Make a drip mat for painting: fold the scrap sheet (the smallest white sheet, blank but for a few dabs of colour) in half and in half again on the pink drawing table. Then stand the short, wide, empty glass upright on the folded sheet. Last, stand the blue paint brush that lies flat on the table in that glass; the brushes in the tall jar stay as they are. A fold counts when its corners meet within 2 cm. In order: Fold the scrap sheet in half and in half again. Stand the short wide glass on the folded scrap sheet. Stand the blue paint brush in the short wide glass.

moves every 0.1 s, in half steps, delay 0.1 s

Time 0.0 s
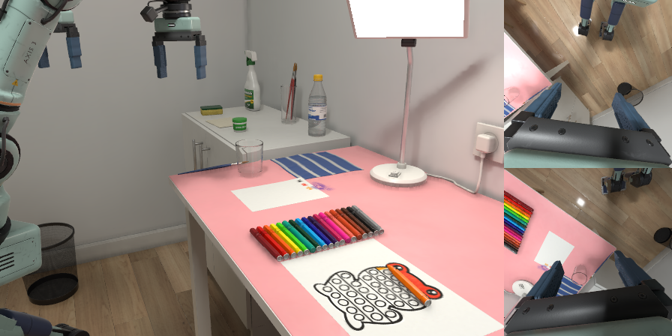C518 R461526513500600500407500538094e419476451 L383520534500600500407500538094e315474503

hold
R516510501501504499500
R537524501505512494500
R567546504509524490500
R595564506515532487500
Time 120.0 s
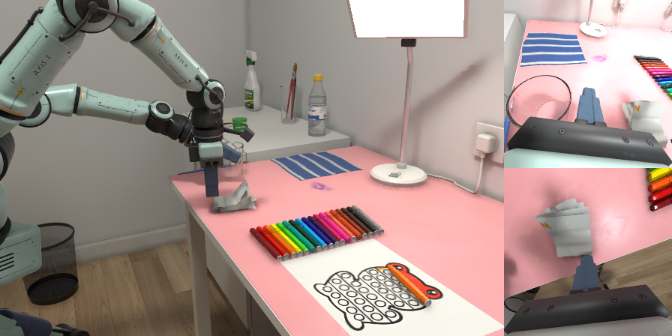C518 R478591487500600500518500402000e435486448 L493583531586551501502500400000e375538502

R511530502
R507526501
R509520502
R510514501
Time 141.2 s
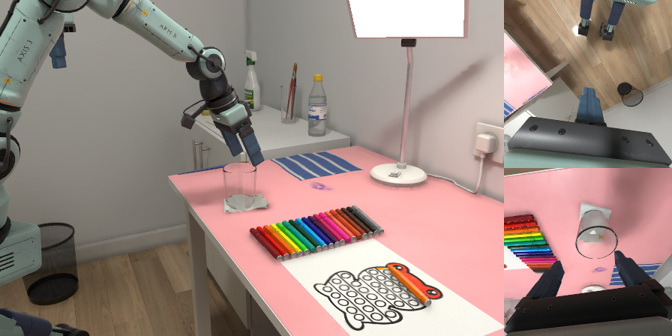C518 R503570492531594513450504587094e426480455 L382520533500600500407500538000e316473502

R588506502486458528500
R585506499487460526500
R573506497490466523500
R549504496494476516500
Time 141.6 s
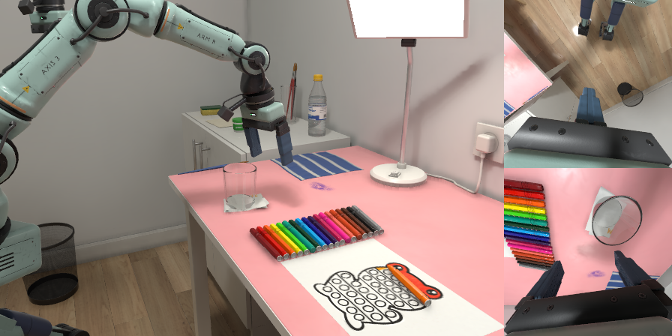C518 R516571492514598511432502574094e439495462 L383520533500600500407500538000e316473502

hold
hold
hold
hold
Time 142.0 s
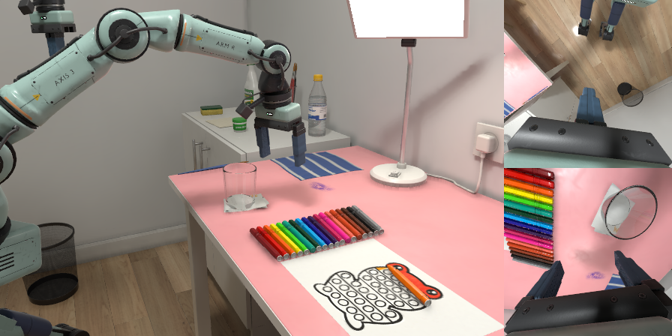C518 R519572492509599510428500570094e443501463 L383520533500600500407500538000e316473502

hold
R487498523500504497496
R472496548501508496490
R451494580504512493500
R439494602507516493494
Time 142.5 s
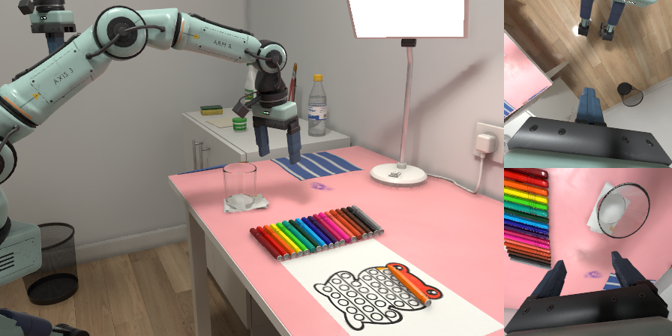C518 R516571498512599510430501572084e441498465 L383520533500600500407500538000e316473502

R430494615507520493500
R427492621505520491494
R423494622505520491500
R420496622507520490494
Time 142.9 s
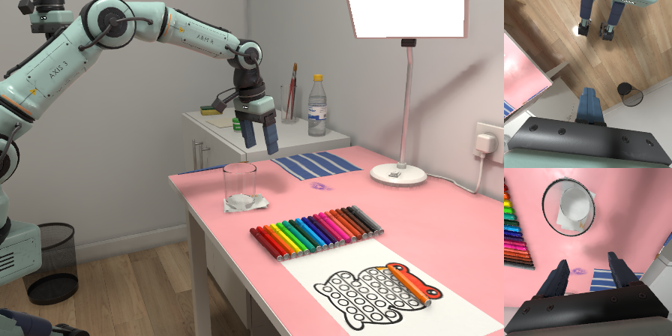C518 R505570516517598512438501579072e433494470 L383520533500600500407500538000e316473502

R416502618508520491500
R412506614507520493495
R407512610507518493500
R403518606504516493495
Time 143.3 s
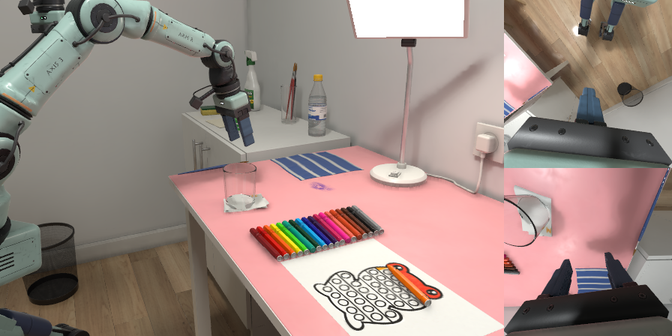C518 R492571534523596513447501585061e425492478 L383520533500600500407500538000e316473502

R401522602505516491500
R400524601504516493494
R400526601507516493500
R404528596505516494490
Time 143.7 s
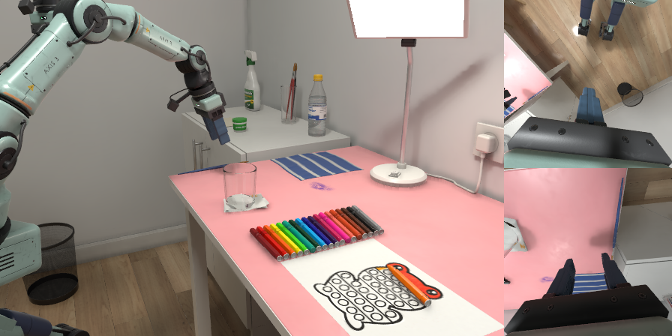C518 R476575550528595513455501589050e417493486 L383520533500600500407500538000e316473502

R420538581505512494500
R442546558504510496500
R466540534
hold
